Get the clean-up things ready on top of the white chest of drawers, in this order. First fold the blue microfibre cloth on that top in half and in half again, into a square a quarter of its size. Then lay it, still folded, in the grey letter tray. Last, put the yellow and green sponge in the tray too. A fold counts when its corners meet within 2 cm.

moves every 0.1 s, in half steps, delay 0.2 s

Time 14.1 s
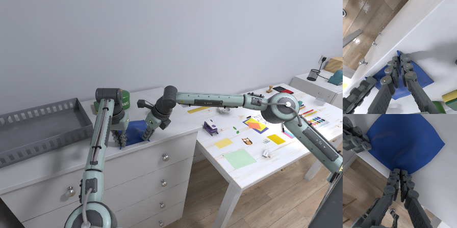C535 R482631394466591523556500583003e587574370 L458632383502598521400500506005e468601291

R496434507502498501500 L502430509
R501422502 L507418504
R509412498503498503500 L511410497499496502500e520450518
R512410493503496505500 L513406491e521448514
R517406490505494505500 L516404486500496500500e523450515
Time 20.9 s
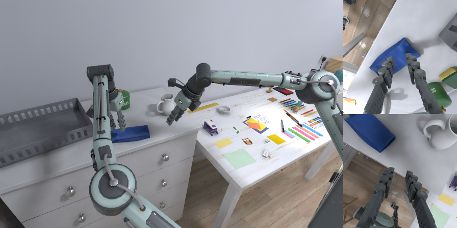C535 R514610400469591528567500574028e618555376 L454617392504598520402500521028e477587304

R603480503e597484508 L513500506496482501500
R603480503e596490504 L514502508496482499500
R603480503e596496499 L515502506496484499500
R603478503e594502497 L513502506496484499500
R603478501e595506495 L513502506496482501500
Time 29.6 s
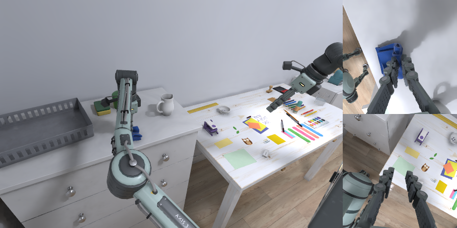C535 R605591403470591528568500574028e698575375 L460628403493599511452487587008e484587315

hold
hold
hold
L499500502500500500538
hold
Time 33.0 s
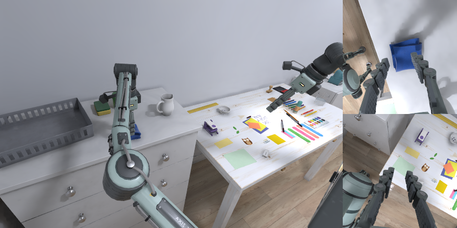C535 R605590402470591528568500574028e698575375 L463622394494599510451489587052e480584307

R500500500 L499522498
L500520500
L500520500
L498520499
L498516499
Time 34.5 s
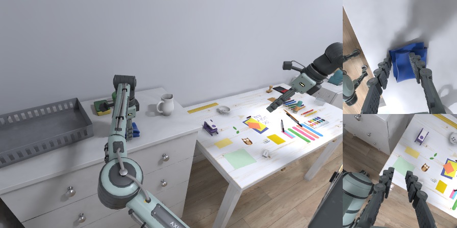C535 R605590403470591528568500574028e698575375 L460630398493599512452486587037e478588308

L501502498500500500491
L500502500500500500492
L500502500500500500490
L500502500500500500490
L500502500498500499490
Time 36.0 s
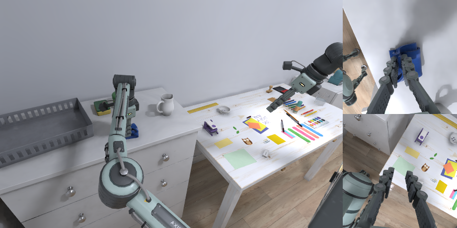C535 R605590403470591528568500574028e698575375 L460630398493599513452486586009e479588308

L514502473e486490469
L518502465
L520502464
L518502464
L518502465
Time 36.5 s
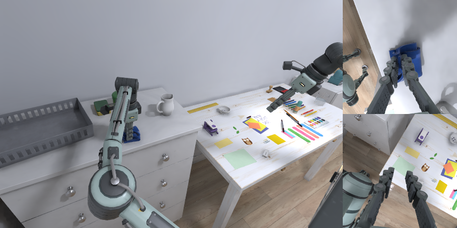C535 R605590403470591528568500574028e698575376 L464630391493599513452485586008e475587300

L517502467
L516502473
L509502484
hold
L500502500498500499500
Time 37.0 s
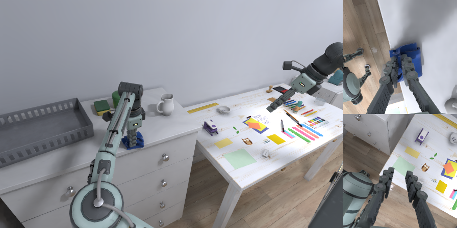C535 R605590403470591528568500574028e698575376 L468630383493599513452485586008e472588292

hold
L500502500498500499540
L501498498500500500540
L502494499500500500540
L503492497500500500540
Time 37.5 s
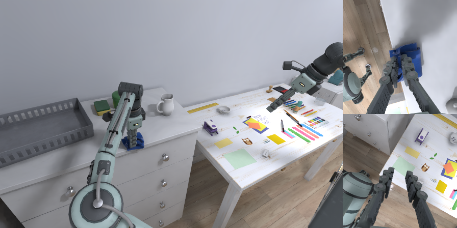C535 R605590403470591528568500574028e698575375 L468630383493599512452486586008e472588292

L504494495500500500540
L504494493500500500535
L504492493
L504492495
L502490494
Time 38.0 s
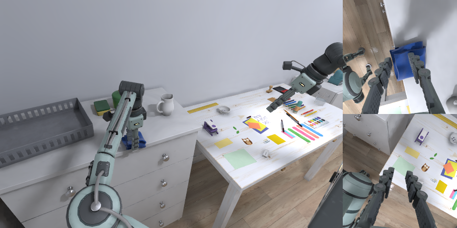C535 R605590403470591528568500574028e698575375 L469628381493599513452486586049e471587291

L502482492507500504500
L505476491514502508500
L509480484524502513500e487498442
L510490478529500516500
L514500473533500517500
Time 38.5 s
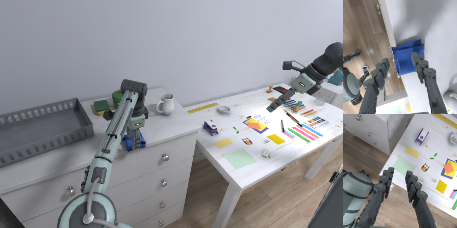C535 R605591403470591528567500574028e698575376 L471623379487596523454473584052e470586283

L516506473533500517500
L516508473531500517500
L514508473531500517500
L513510475531500515500
L512512480531502515500
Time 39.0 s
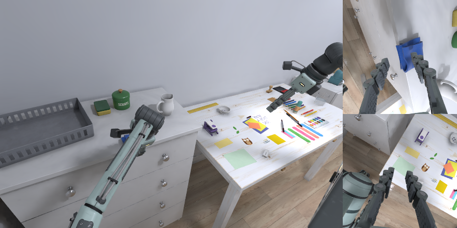C535 R605591403470591528567500574028e698575376 L475624371471581551461441571052e466594262

L506516487533502517500
L502522494533500517500
L500526500531500517500
L499526502531500517500
L499524502529500516500
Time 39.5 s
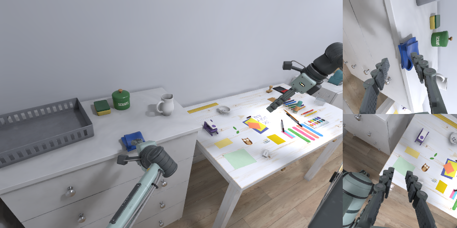C535 R605590403470591528567500574028e698575376 L476629368461558571472419551052e466603249

L499522502525500513500
L499514502518500509500
L500506500511502507500
L500502500
L500502500502500501500
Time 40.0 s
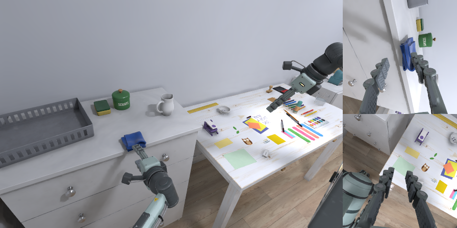C535 R605590403470591528568500574028e698575376 L476634369455535582483406531052e467611242

L500500500
hold
hold
L494500509505500504500
L486502519511500505500
L485504523513500506500
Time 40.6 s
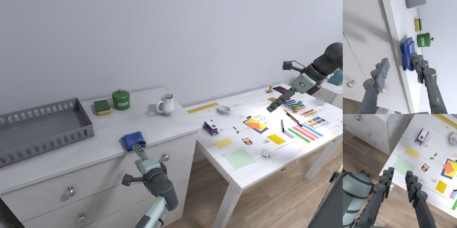C535 R605590403470591528568500574028e698575376 L476634369455533583484406529052e467612242

L485502523512500508500e497496518
L490500520509500506500
L491498518505500504500
L489500516
L491500516502500501500
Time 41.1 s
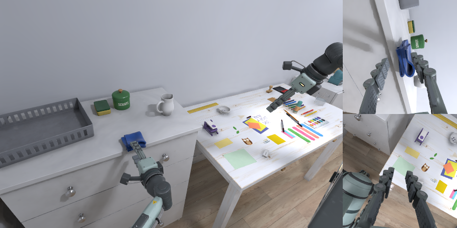C535 R605590403470591528568500574028e698575375 L473635375453522585490402520052e466611246

L495500511
hold
hold
L501500498500500500460
L500500500500500500460
L500500500500500500460
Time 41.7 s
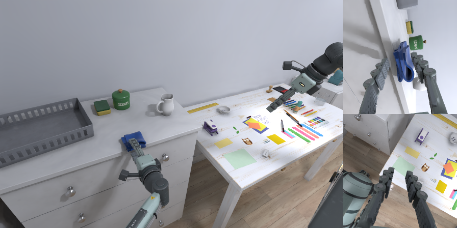C535 R605590403470591528568500574028e698575375 L471635377453521586490402518052e465611248

hold
L500500500500500500460
L500500500500500500463
hold
hold
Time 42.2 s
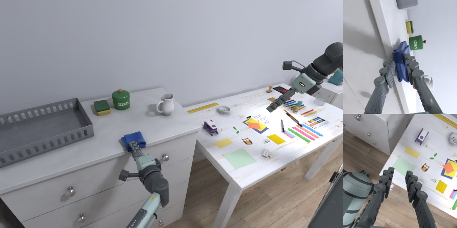C535 R605590403470591528568500574028e698575375 L471635377453521586490402518013e465611248

hold
hold
hold
hold
hold
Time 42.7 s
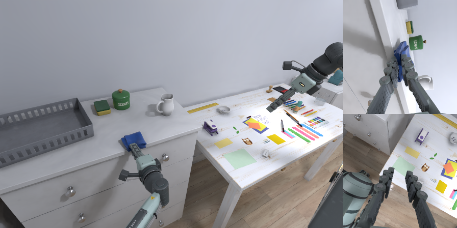C535 R605590403470591528568500574028e698575375 L471635377453521586490402519008e465611248

hold
L497474503498498499500
L492444506495496496500
L490426508493494496500
L487418509493492496500
L476418512491490494500
L458424516489490493500e502456523
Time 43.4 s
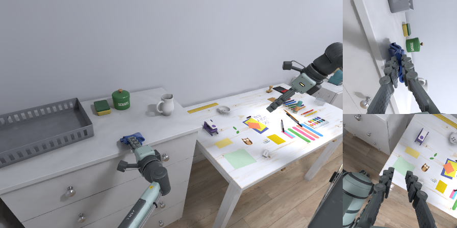C535 R605590403470591528568500574028e698575375 L469622379451526583487403522008e465606251

L435440519489488493500e502464523
L415454522491486494500e501474527
L406464526491488494500
L402466525491488494500
L402472525491486494500
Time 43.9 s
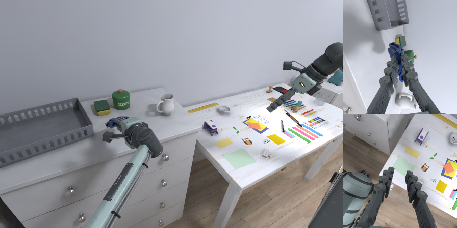C535 R605590403470591528568500574028e698575376 L452605384444537574478407530008e465597259

L403478528493486494500
L402486533493488494500
L401492537495488495500e509480558
L404502542497490497500e510484563
L405510545498492499500e510492569
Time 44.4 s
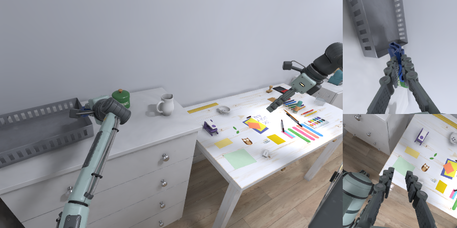C535 R605590403470591528568500574028e698575375 L425599392439547564468412534008e467591273

L406516547498492499500
L408520548498492499500
L413526547498492499500
L420536542500494500500
L444550532
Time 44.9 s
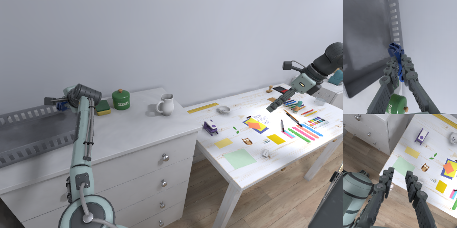C535 R605590403470591528568500574028e698575375 L399601405436550559463413534008e472591296

L466562520501496502500
L480556511
L489546509
L495526505500500500500
hold
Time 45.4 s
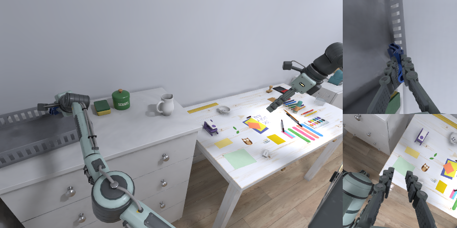C535 R605590403470591528568500574028e698575375 L388614411434549557463413532008e475599307

hold
hold
hold
hold
L505518497497500495500
L508534494492500490500
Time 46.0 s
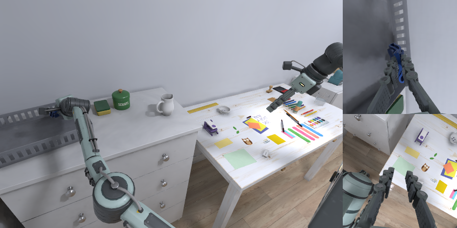C535 R605590403470591528568500574028e698575376 L387616412434548557464413532008e474599307

L511538491489500487500
L514530487489500487500
L519526484487500486500
L519524484487500486500
L516520486489500487500e504492501
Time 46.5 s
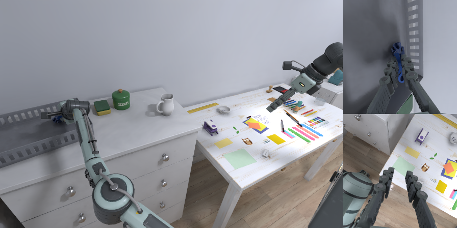C535 R605590403470591528568500574028e698575376 L391625409440560553455420539008e474601307

L511516489492500492500e502490501
L506508493495500495500
L503502497
hold
hold
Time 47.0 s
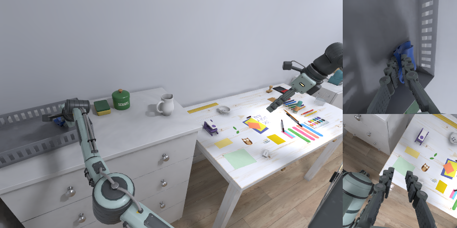C535 R605591403470591528568500574028e698575376 L393628407444566549450425544008e474600306

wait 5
L500500500498500499518
L502498499
L502494499
L501494498
L500496500
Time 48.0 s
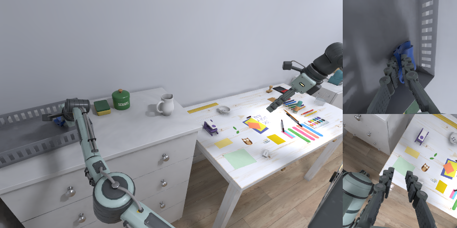C535 R605591403470591528568500574028e698575376 L394628407444567549450425544014e474599306

L502498501
L508496494497500497500
L512492487495500495500
L516486486496500493500
L517480484495498495500
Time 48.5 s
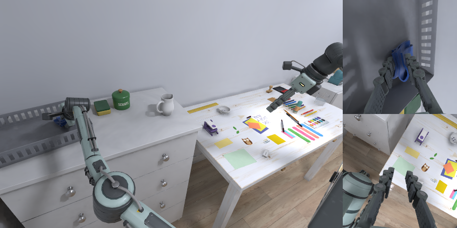C535 R605591403470591528568500574028e698575376 L394627406445568548449427545026e475598306

L516474486
L514468487500500500500
L509468490502500501500
L506474493503500503500
L503484497
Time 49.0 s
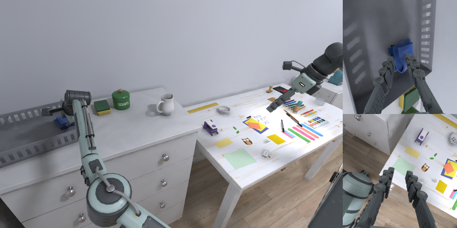C535 R605590403470591528568500574028e698575376 L399620402447571546447429546026e473594301

hold
hold
hold
hold
L508492502499508504540
L516482502495516509540
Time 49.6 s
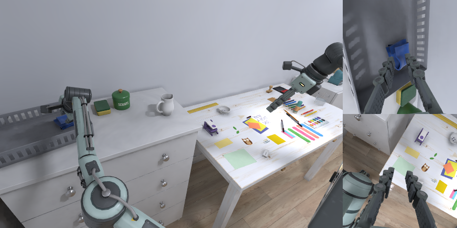C535 R605590403470591528568500574028e698575376 L399617401446569547447428545026e473594300

L522472502492524512540
L529468502491528516540
L530468504491530518540
L530470504489530518536
L529474508489530518500
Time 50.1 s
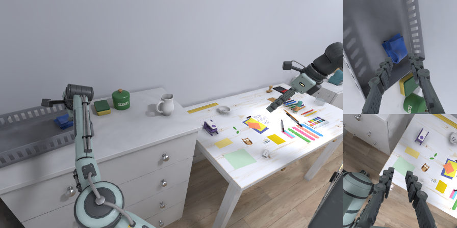C535 R605590403470591528568500574028e698575376 L405611402448566554466426558050e471592294

L529478508489528518500e499490489
L526482509486528519500e502488494
L526482511484526521500e504490501
L527486514484524521500e505490505
L525490513484524521500e505490505
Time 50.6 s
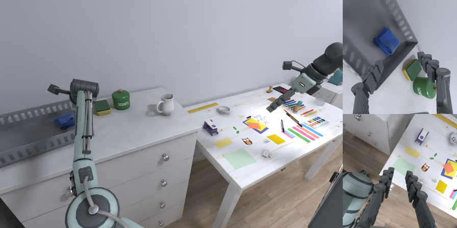C535 R605590403470591528568500574028e698575376 L412605404452564559495430571080e471590291

L523492515484524521500
L522492516484524521500
L522494516484524522500
L521496516485524523500
L521500516487524524500
